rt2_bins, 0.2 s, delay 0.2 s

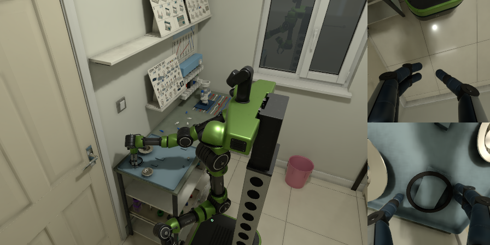R 705 19 803, 0 0 -100, -49 87 0, 102, tips 0 -60 146, 12 59 147, -12 59 147. L 160 479 675, 0 0 -100, -94 35 0, 26, tips 0 22 146, 12 -21 146, -12 -21 146. Base. Camera -165 1012 1980, 37 -74 -56, -90 -44 0

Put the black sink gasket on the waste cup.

0 128 128 128 128 128 128 62 128 132 128 128 125 128 128 125 128 128 128 128 128 128 128 202 128 128 128 128 128 128 128 128 128 128 128 128
